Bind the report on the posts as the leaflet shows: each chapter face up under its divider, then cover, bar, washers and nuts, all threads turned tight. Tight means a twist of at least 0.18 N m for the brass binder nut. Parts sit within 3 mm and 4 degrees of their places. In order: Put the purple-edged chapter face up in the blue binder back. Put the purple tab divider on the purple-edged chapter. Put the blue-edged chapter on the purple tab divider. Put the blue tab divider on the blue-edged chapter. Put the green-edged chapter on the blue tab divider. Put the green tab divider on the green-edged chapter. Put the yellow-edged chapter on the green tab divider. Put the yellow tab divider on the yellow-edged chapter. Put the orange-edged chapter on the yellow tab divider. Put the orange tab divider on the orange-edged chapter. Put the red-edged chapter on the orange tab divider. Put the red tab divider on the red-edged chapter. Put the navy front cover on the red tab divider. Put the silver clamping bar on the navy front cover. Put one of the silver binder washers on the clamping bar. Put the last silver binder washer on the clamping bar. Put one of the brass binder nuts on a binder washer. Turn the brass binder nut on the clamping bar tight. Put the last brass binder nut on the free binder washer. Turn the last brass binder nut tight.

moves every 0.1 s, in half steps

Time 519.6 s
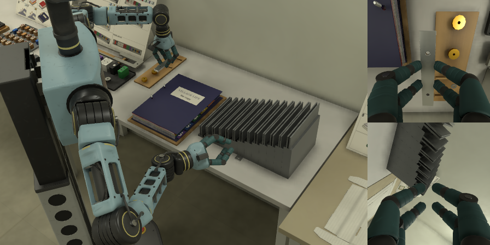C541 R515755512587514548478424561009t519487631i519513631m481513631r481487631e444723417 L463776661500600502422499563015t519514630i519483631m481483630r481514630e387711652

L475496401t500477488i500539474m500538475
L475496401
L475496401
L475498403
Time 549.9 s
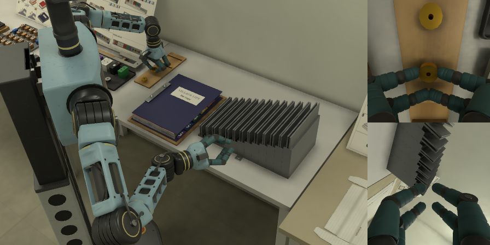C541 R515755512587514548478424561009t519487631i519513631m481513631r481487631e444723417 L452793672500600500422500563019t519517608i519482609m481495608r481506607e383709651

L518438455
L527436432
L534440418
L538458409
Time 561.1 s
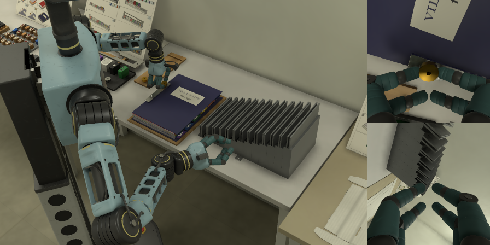C541 R515755512587514548478424561009t519487631i519513631m481513631r481487631e444723417 L457786634500600500457500410018t519517608i519483609m481492604r481509604e381730639

L516498515500646500500i500511494m500500501r500500501
L517498512498648500500t500494497i500510494m500498501r500501501
L520498506498648500500t500495498i500509495m500497502r500502502
L521498501500648500500i500508495r500503502
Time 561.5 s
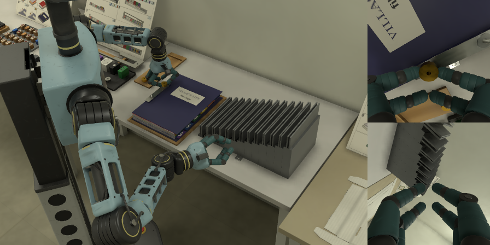C541 R515755512587514548479424561009t519487631i519513631m481513631r481487631e444723417 L460786636500600500404500471018t519517609i519483609m481491604r481509604e385722646

L522498497500646498500t500496498m500498502
L520500491500646498500i500508496
L520500487500648500500
L517500484500648500500
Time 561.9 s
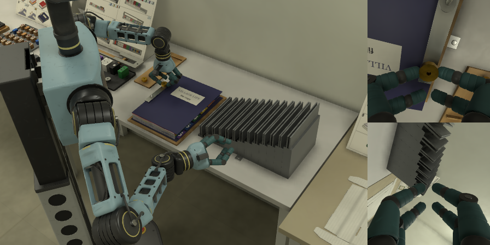C541 R515755512587514548479424561009t519487631i519513631m481513631r481487631e444723417 L464786636500600500414500550019t519518609i519482609m481489606r481511606e389719648

L513500478500648500500
L509500477500648500500
L504500474500648498500
L498500474500648498500
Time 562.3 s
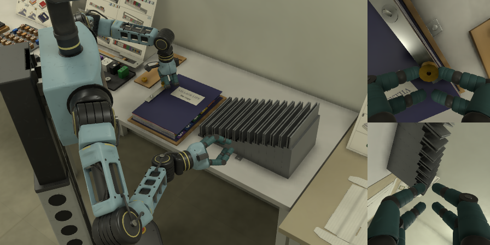C541 R515755512587514548479424561009t519487631i519513631m481513631r481487631e444723417 L466786632500600500479500598019t519518609i519482609m481489606r481511606e392718649

L494500475500646498500
L490500476502646500500
L485500479502648500500
L481500482500648500500
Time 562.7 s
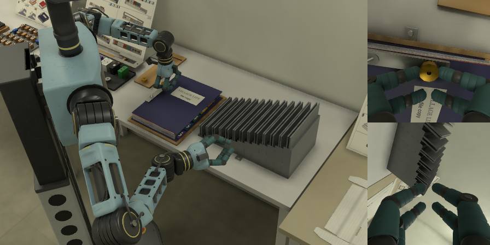C541 R515755511587514548479424561009t519487631i519513631m481513631r481487631e444723417 L465786629500600500558500582019t519518609i519483609m481489606r481511606e393715650

L478500485500648500500
L477500489500644500500
L478500495500624500500
L481500498500598500500
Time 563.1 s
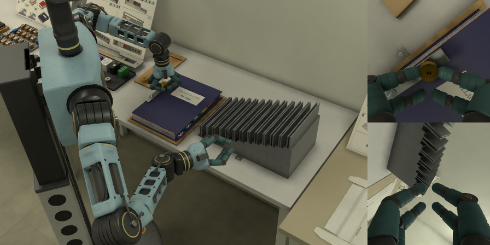C541 R515755511587514548478424561009t519487631i519513631m481513631r481487631e444723417 L462786627500600501599500515019t519518609i519483609m481489606r481511606e393711652

L487500499498562500500
hold
hold
hold
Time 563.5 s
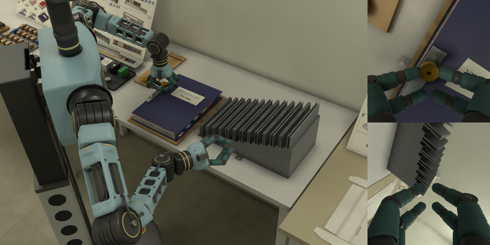C541 R515755512587514548478424561009t519487631i519513631m481513631r481487631e444723417 L461786626500600500599500488019t519518609i519483609m481489606r481511606e392710653

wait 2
L498500500t500497499i500504498
Lt500501500i500501500
Lt500502500i500498500m500498500r500502500
Lt500504500i500496500m500495500r500505500
Lt500506500i500493500m500489501r500510501
Lt500506500m500490502r500510502
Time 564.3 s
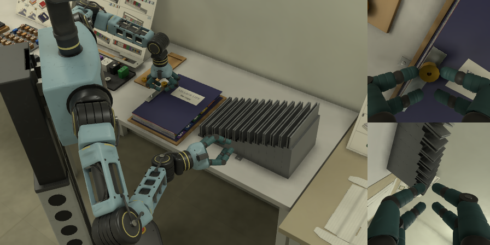C541 R515755512587514548479424561009t519487631i519513631m481513631r481487631e444723417 L461786627500600500599500488029t519523609i519478610m481483607r481517606e392710653

Lt500502500i500497499m500492502r500508502
Lm500495502r500505502
L502498500502474500500
L510498500502428500500
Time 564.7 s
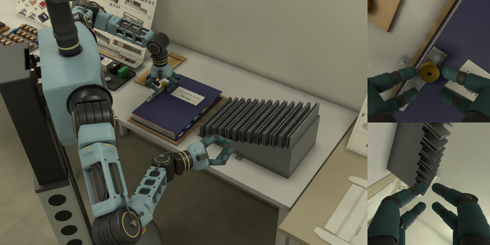C541 R515755512587514548478424561009t519487631i519513631m481513631r481487631e444723417 L461786627500600500600500494032t519524609i519476609m481477609r481524608e392710653

L517498502500386500500
L520498506500360498500
L519500512500352498500
L516500515500348500500e503530487
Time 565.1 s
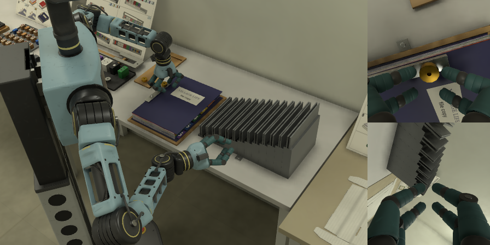C541 R515755512587514548479424561009t519487631i519513631m481513631r481487631e444723417 L464786628500600500576500565032t519524609i519476609m481476609r481524609e393713651

L514500517500348500500
L509498520500348500500
L503498522500348500500
L497498523500348500500
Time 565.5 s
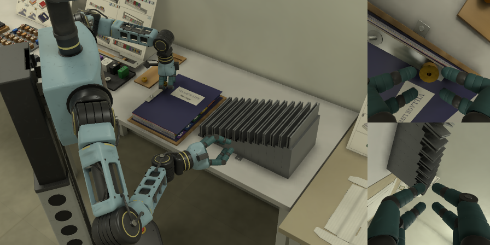C541 R515755512587514548479424561009t519487631i519513631m481513631r481487631e444723417 L466786631500600500501500600032t519524609i519476609m481476609r481524609e393717650

L493500522500348500500
L489500521500348500500
L484500520500348500500
L481498515500348500500
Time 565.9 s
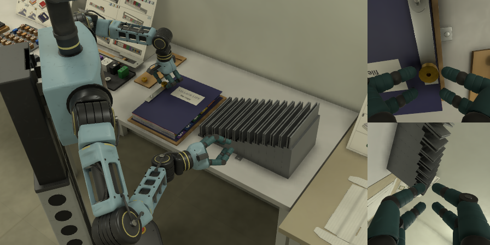C541 R515755512587514548478424561009t519487631i519513631m481513631r481487631e444723417 L464786635500600500425501566032t519524609i519476609m481476609r481524609e390718649

L478498511500348500500e475514489
L477498505500348500500
L475500500500348502500
L474500496500348502500
